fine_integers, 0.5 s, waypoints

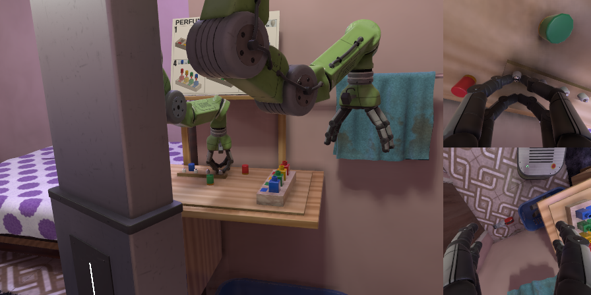R 459 -235 238, 2 0 -100, -1 100 0, 126, tips 18 -74 147, 18 74 147, -18 74 147, -18 -74 147. L 562 342 43, 18 18 -97, -70 71 0, 9, tips 18 11 146, 18 -14 146, -18 -4 144, -18 6 144. Base. Camera -461 -593 472, 72 65 -24, 66 -75 -4
45915,-23468,23800,-203,31192,-14,12610,1844,-7398,14661,1842,7374,14669,-1842,7374,14669,-1842,-7382,14666,56157,34229,4292,-10991,26809,1491,880,1822,1105,14625,1842,-1376,14584,-1842,-388,14362,-1842,644,14394,0,0,0

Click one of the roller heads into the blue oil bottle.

45893,-23479,23805,-114,31137,4,12610,1844,-7381,14669,1842,7362,14675,-1842,7362,14675,-1842,-7362,14675,56153,34213,4337,-10980,26782,1368,0,1800,-906,13620,1842,1342,13180,-1842,1627,13139,-1842,-1378,13260,-2,32,5
